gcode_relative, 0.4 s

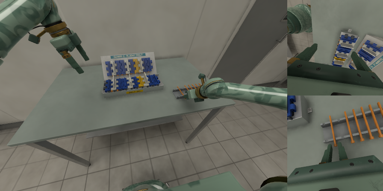R 515 -372 902, 58 0 -82, 0 -100 0, 19. L 617 175 1128, 0 -21 -98, 100 0 1, 110. Base. Head -11 46. Camera 158 -16 1342, 68 -14 -72, -20 -98 0

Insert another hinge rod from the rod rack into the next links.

T1 G91 G1 X0.8 Y0.6 Z-22.5 A0.1 B0.6 C0.0 S19.5
